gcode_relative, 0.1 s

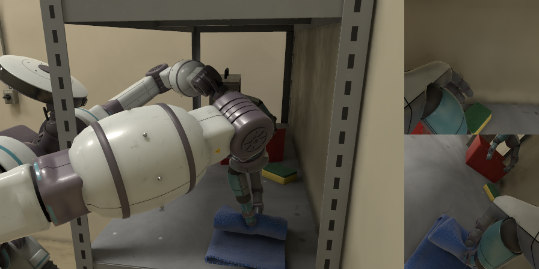R 739 -232 74, 16 -1 -99, 5 100 0, 2, tips 20 44 154, 29 68 155, 6 65 155. L 735 152 137, 25 -53 -81, -96 -26 -13, 84, tips 21 -6 153, 30 -110 155, 6 -111 155. Camera 753 -858 431, -17 94 -28, 98 18 -1

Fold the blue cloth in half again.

T1 G91 G1 X-0.1 Y-3.6 Z-4.3 A0.0 B0.0 C0.0 S0.0
T2 G91 G1 X0.0 Y0.1 Z0.0 A0.0 B0.0 C0.0 S84.1
